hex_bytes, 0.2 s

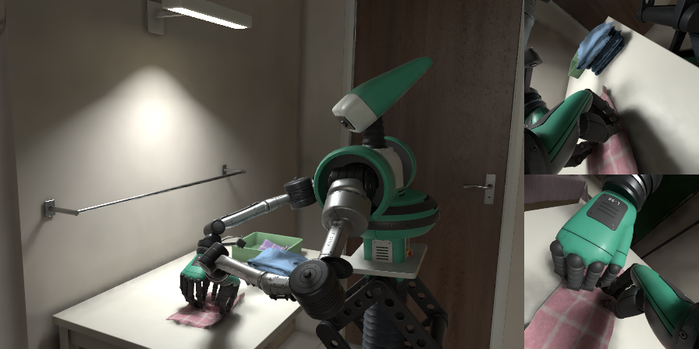R -172 577 1280, -2 100 -2, -40 -3 -92, 1, tips 15 35 125, 21 51 126, 4 50 126, -13 47 122, -28 49 109. L -96 577 1247, -18 97 14, -40 5 -91, 0, tips 13 -37 125, 21 -54 126, 2 -50 126, -13 -47 121, -27 -49 109. Base. Camera 1414, 0 15 99, 100 -1 0

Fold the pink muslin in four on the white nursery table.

7FA7F87EF800800800FFF8008008008008008008008008008008008008008008007F18017F1800800800FFF800800800800800800800800800800800800800800800800800800
